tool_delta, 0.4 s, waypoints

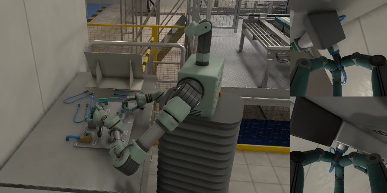R -137 839 1520, -97 17 -16, 15 -8 -99, 7, tips 0 -17 132, 5 6 130, -7 6 130. L -301 818 1369, -63 18 75, -74 15 -66, 7, tips 0 13 132, 3 -9 131, -8 -9 131. Base. Camera 912, 0 46 89, 100 0 0

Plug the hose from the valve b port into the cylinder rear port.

R508499502500501500505t500524481i480485473m523485474 L511501503500502499511t500476481i479519470m525518471 B500500500
